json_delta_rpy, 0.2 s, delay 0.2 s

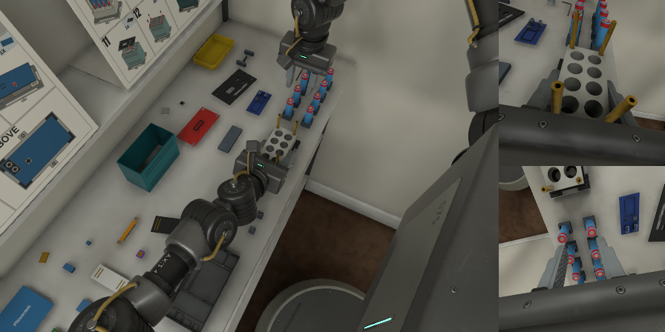R 453 -351 983, 1 -1 -100, 99 13 1, 40. L 429 -220 888, 11 -92 -37, -99 -12 0, 58. Base. Camera 239 205 1585, 27 -43 -86, -83 -56 2

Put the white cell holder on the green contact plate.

{"left": {"position": {"x": 0.7, "y": -0.1, "z": -5.0}, "grip": 0.43}}
